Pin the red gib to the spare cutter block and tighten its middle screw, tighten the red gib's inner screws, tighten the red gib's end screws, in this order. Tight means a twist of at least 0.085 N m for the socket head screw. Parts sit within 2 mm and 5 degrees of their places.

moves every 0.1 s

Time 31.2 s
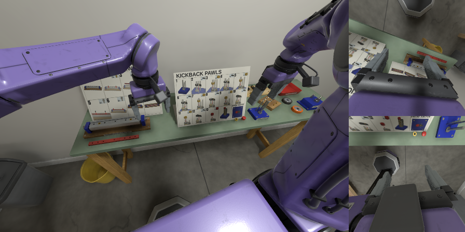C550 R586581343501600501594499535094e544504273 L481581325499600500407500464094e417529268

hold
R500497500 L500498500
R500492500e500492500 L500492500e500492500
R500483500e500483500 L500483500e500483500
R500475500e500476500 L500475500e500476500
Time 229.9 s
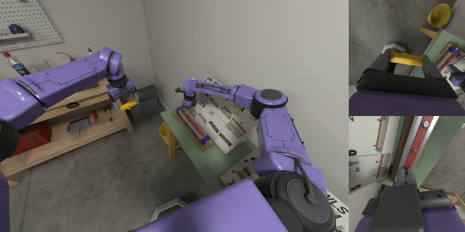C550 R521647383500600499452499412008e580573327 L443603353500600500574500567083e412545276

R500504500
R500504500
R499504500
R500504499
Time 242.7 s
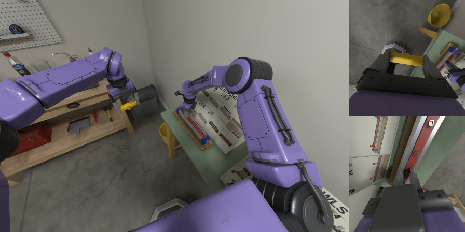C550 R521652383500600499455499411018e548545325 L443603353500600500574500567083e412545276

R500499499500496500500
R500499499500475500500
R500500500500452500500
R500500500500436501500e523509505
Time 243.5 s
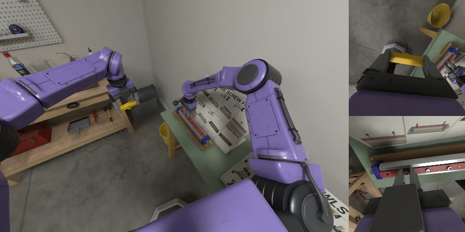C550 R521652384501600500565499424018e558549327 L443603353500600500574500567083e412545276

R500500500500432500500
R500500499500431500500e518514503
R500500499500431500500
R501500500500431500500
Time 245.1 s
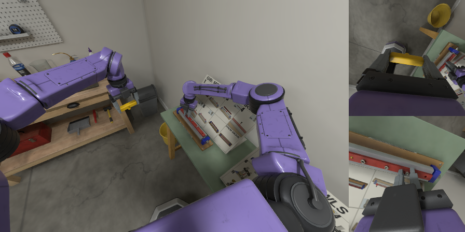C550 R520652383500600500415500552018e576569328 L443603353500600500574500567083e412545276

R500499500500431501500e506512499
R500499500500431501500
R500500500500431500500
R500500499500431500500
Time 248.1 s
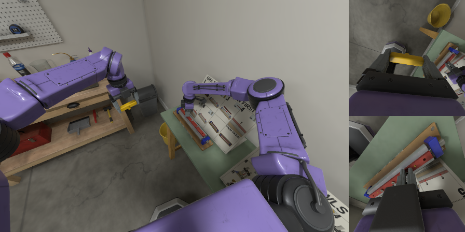C550 R520652384500600501509499600008e573562328 L443603353500600500574500567083e412545276

R500501499500569500500e491489500
R500501499500569500500
R500501499500568500500
R500501499499568500500e487487499
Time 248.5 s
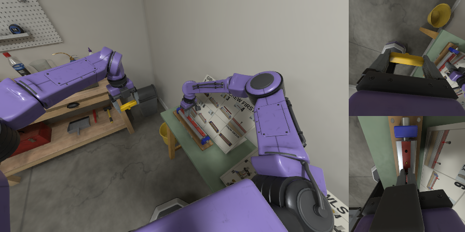C550 R521652385501600501583499555008e569557328 L443603353500600500574500567083e412545276

R500501499499569500500
R500501499500569500500e486488499
R500501499500569500500
R500501499500569500500
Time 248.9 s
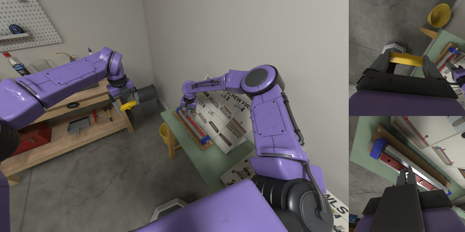C550 R521652385501600500595499470008e564552328 L443603353500600500574500567083e412545276

R500501499500569500500e482488498
R500501499500569500500
R500501499500568500500
R499501499500568500500e478490496
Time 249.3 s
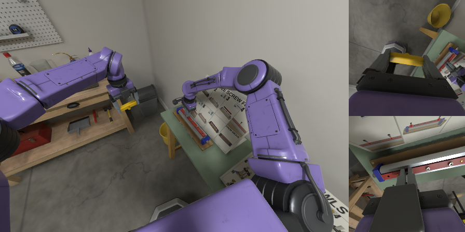C550 R521652384500600500536499407008e556548327 L443603353500600500574500567083e412545276

R499501499500569500500
R500501499500565500500
R500501499500544500500
R500501499500520499500
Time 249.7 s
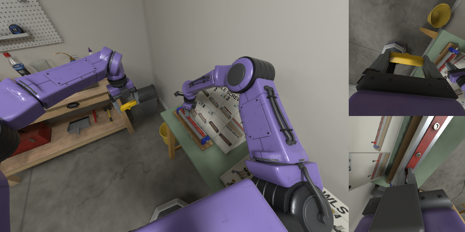C550 R521652383499600500458499409008e549545325 L443603353500600500574500567083e412545276

hold
hold
hold
R500501499499500500514
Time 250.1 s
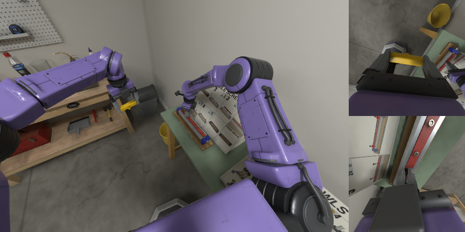C550 R521652383500600500454500411008e548544325 L443603353500600500574500567083e412545276

R500501499499500500510
hold
hold
R499499500500495500500
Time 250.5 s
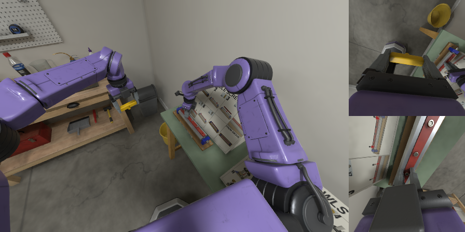C550 R521653383500600499454499411018e548545325 L443603353500600500574500567083e412545276

R499500500500474500500
R499500500500451500500
R500500500500436501500
R501500500500432501500e524509505
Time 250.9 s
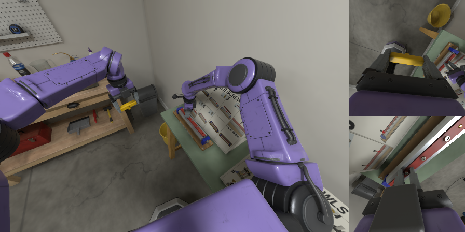C550 R521653383501600499503499400018e552546326 L443603353500600500574500567083e412545276

R501500500500432500500
R500500499500432500500
R500500499500431500500e521512503
R500500499500431500500
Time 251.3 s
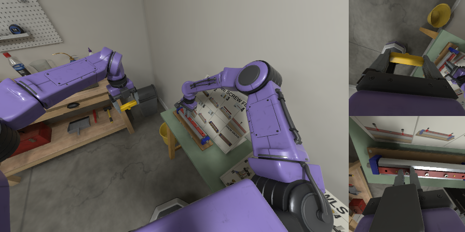C550 R521653384501600500580499440018e560550327 L443603353500600500574500567083e412545276

R501500500500431500500
R500500500500431500500e518515502
R500500500500431500500
R500500500500432500500
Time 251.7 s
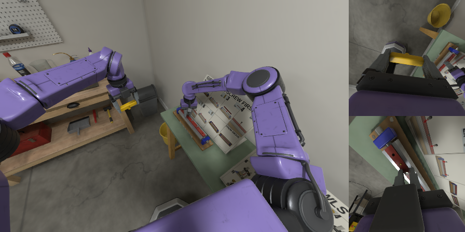C550 R521653384501600501597499525018e567555328 L443603353500600500574500567083e412545276

R500500500500432500500e513516502
R500500500500431500500
R500499501500431500500
R500500500500431500500
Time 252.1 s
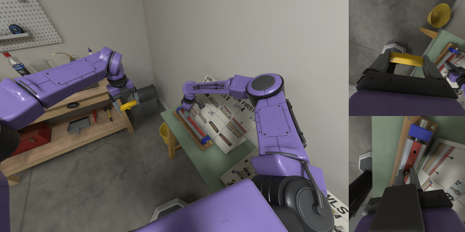C550 R520653384500600501541499591018e571560328 L443603353500600500574500567083e412545276

R500500500500432500500e509513500
R500500500500431500500
R500500500500431500500e508514500
R500500500500431500500
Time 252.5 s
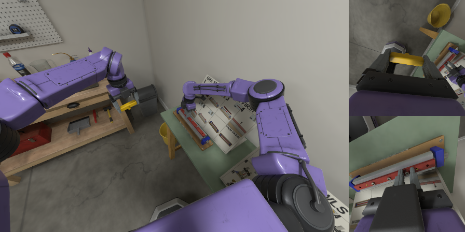C550 R520653384499600500455499589018e574565328 L443603353500600500574500567083e412545276

R500500500500431500500
R500500500500431500500e506512499
R499500499500431500500
R499500500500431500500
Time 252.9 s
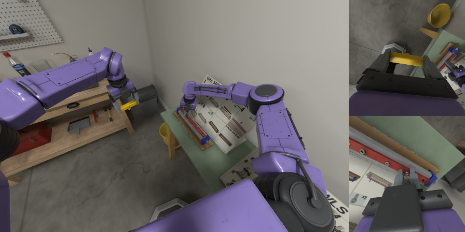C550 R520653383500600500402500521018e576570328 L443603353500600500574500567083e412545276

R500500500500431500500e505512499
R501500500500432500500
R501500499500432501500
R500500500500435501500
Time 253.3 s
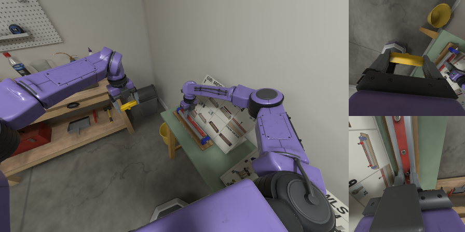C550 R521653383500600499422499437018e578573328 L443603353500600500574500567083e412545276

R500500499500455500500
R500499500
hold
hold
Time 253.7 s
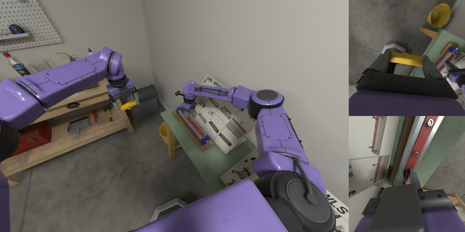C550 R521653383500600499453499412018e578574328 L443603353500600500574500567083e412545276

R500500500500500500482
hold
hold
hold
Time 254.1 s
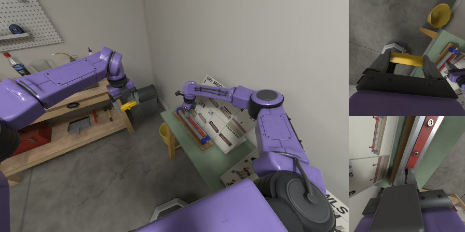C550 R521653383500600499453499412009e578574328 L443603353500600500574500567083e412545276

R500500500500504500500
R500500500500525500500e500499500
R500500500500549500500
R500500500500564500500e497493501
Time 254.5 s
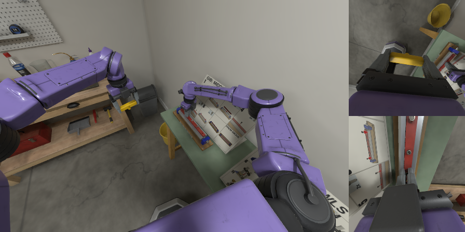C550 R521653383500600499430499429008e578573328 L443603353500600500574500567083e412545276

R500500500500568500500
R500500500500569500500e498492500
R500500500500569500500
R500500500500569500500
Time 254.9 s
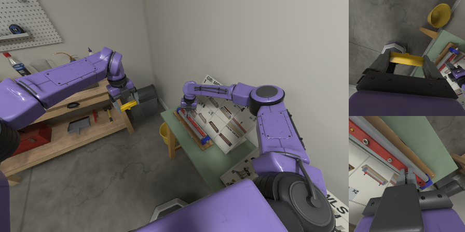C550 R520653383499600500402499521008e577570328 L443603353500600500574500567083e412545276

R500500500500569499500e494490501
R500500500500569499500
R500500500500569499500
R500500500500569500500e495490500
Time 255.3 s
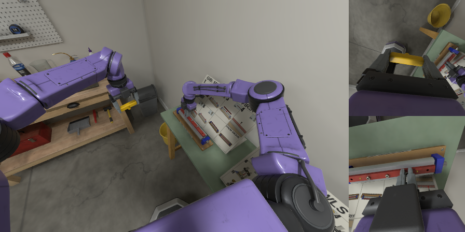C550 R520653384499600501455499589008e574566328 L443603353500600500574500567083e412545276

R501500500500569500500
R501500500500568500500
R501500500500568500500
R500500500500569499500e490487499
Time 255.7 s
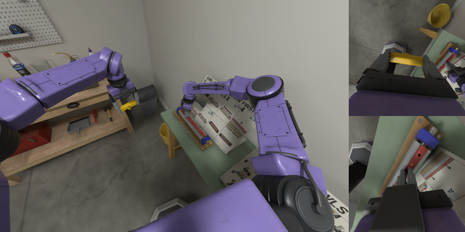C550 R520653385500600501541499591008e572561328 L443603353500600500574500567083e412545276

R500500499500569499500
R500500499500569500500
R500500499500569500500e488487499
R500500499500569500500
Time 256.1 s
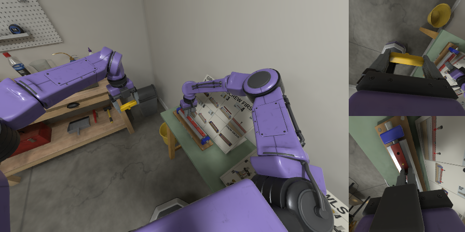C550 R521653385501600501597499525008e567556328 L443603353500600500574500567083e412545276

R500500499500569500500
R500500499500569500500e484487498
R500500499500569500500
R500500499500569500500
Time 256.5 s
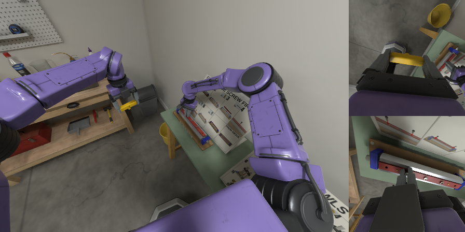C550 R521653384501600500580499440008e561551327 L443603353500600500574500567083e412545276

R500500499500568500500e481488497
R500500499500568500500
R500500499500569500500
R499500499500569500500e478491496
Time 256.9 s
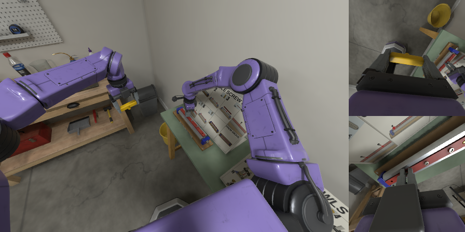C550 R521653383500600499503499400009e554547326 L443603353500600500574500567083e412545276

R499500499500565500500
R499500499500544500500
hold
hold
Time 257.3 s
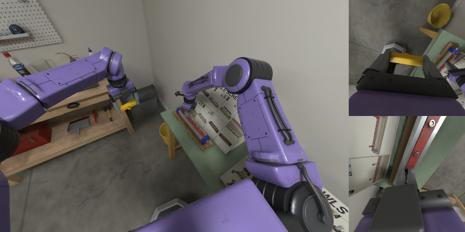C550 R521653383500600499455499411008e548545325 L443603353500600500574500567083e412545276

R500500500500500500500
hold
R500500500500500500515
R500500500500500500514
hold
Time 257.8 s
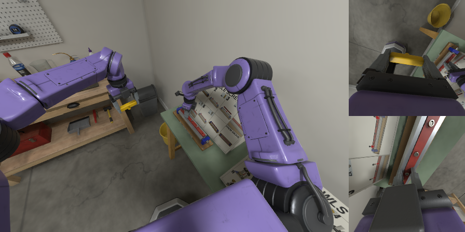C550 R521653383500600499454499411023e548545325 L443603353500600500574500567083e412545276

hold
R500499500
R499491499500499500500
R499480497500496500500
R499468491500485500500
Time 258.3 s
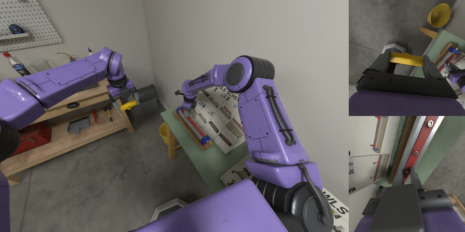C550 R521651383500600499455499411022e548543324 L443603353500600500574500567083e412545276

R498461483500473500500
R497458477500462500500
R496459474500456500500
R495460473499453500500e526476482
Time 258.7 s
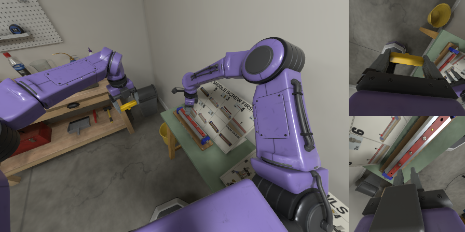C550 R520637377500600500490500401022e555531318 L443603353500600500574500567083e412545276

R496462472499453499500e528480482
R496461473499453499500e530483482
R496460473500453500500e530486482
R496459473499452500500e530489483
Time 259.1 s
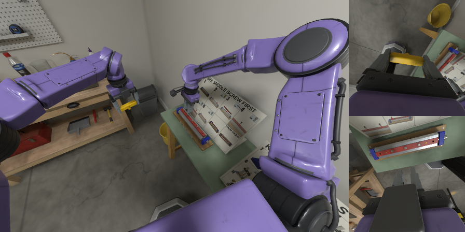C550 R519620366500600500555500416022e566524310 L443603353500600500574500567083e412545276

R496460473499452500500e529493484
R496461474499452499500e527496486
R495462474499453499500e525498488
R495462475499454499500e523499489
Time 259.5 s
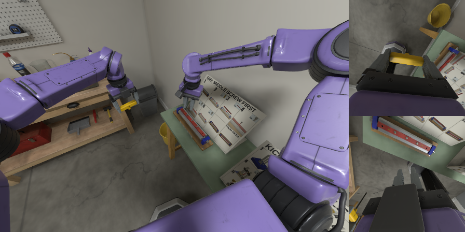C550 R517606357501600500593499463022e576522305 L443603353500600500574500567083e412545276

R496464476499457500500e521501491
R497470480499466500500e516501493
R498479485499475500500
R499488492500486500500
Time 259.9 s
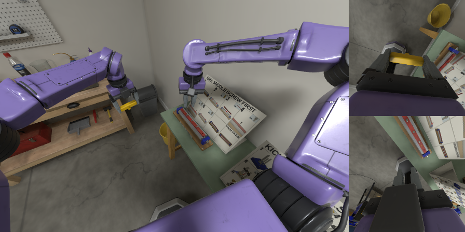C550 R516595350501600501600499506022e583522302 L443603353500600500574500567083e412545276

hold
hold
hold
hold
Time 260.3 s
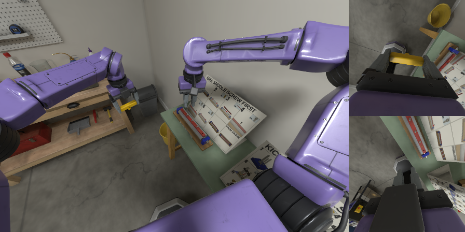C550 R516593349500600501599499514022e583522301 L443603353500600500574500567083e412545276

hold
B500500494
B501500483
B501500470
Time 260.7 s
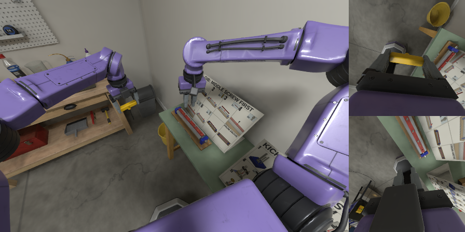C550 R516593349501600501599499514022e583522302 L444603353500600500574500567083e412545275

R502500500 L502500501 B501500459
R503500500 L503500501 B502500449
L503499500 B503500440
R502500500 B502500432
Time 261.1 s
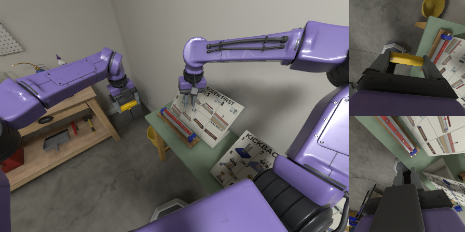C550 R516593349501600501599499514022e582522303 L444603353500600500574500567083e411545274

B502500427
B503500423
B503500421
L501500500 B503500420
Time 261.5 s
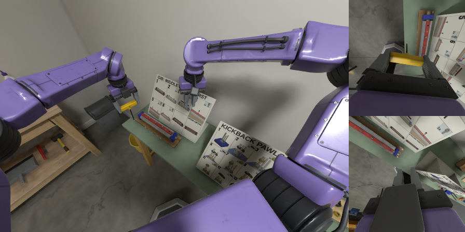C550 R516593349501600501599499514022e581522303 L444603353500600500574500567083e411545274

B503500423
B503500427
B502500432
B502500439
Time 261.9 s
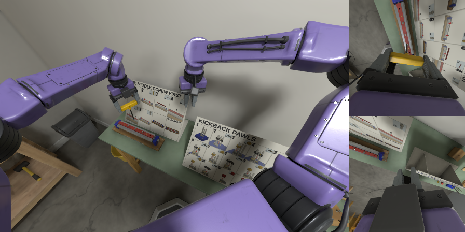C550 R516593349500600501599500514022e584522301 L444603353500600500574500567083e412545276

L499499499 B502500449
B501500459
R498500500 B501500470
L498500499 B501500482
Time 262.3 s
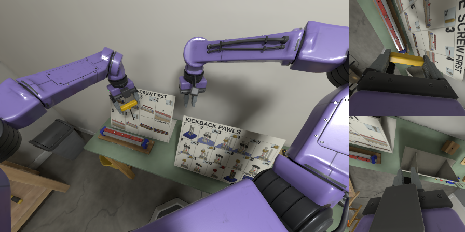C550 R516593349500600501599500514022e583522302 L444603353500600500574500567083e412545276

hold
R497500499 L497500499
R498499499
hold
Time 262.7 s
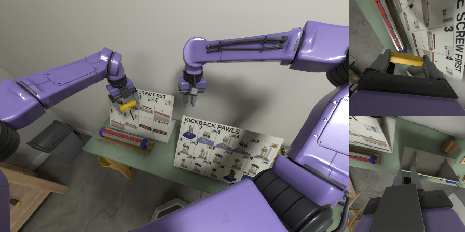C550 R516593349501600501599499514022e584522301 L443603353500600500574500567083e412545276

hold
hold
L494502499500494500500
L485505498500486500500
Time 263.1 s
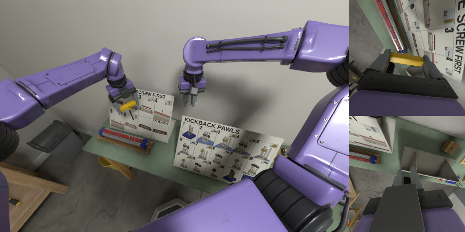C550 R516593349500600501599500514022e583522301 L442604352500600500571500570083e411545276

L473509496500475500500
L465512495500466500500
L458514495500460500500
L455515494500457500500
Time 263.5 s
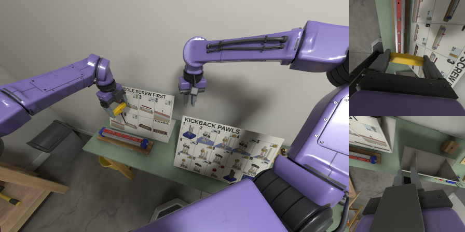C550 R516593349500600501599499514022e583522301 L430608351500600500534500594083e405547273

L454514494500456500500
L454514494500457500500
L458513495500460500500
L465513496500465500500
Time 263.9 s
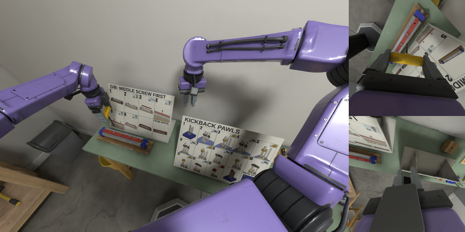C550 R516593349500600501599499514022e584522301 L414614349500600500481500598083e397550269

L477513497500476501500
L488514498500487501500
L496511498
L499505499500498500500
